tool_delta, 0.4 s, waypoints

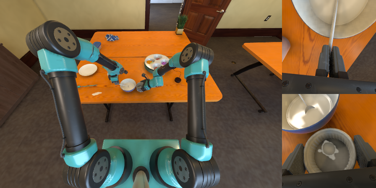R -4 710 582, -78 58 25, 31 0 95, 89. L -215 647 568, 4 100 0, 14 -1 -99, 6. Camera 750, 0 82 57, 100 0 0

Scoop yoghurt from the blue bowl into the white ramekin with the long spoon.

R500500500500500500490 L495500473500515500494
